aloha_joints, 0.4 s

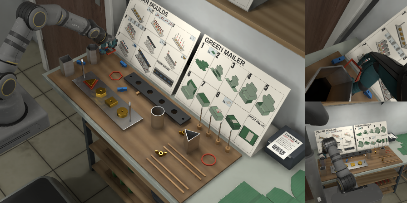R joints -16 45 -9 89 21 10 -15, 613 102 46, 0 0 -100, 99 13 0, 28, tips 13 12 91, 13 68 92, 5 37 53. Torso joints 577. Base. Camera -300 -1237 1349, 46 53 -71, 76 -65 1
[-0.286, 0.779, -0.160, 1.554, 0.366, 0.183, -0.262, 0.35, 0.013, 0.012, 0.091, 0.013, 0.068, 0.092, 0.005, 0.037, 0.053, 0.577, 0.000, 0.000, 0.000]

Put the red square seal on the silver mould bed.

[-0.274, 0.762, -0.154, 1.567, 0.363, 0.186, -0.271, 0.16, 0.013, 0.016, 0.090, 0.013, 0.062, 0.091, 0.005, 0.037, 0.054, 0.577, 0.000, 0.000, 0.000]
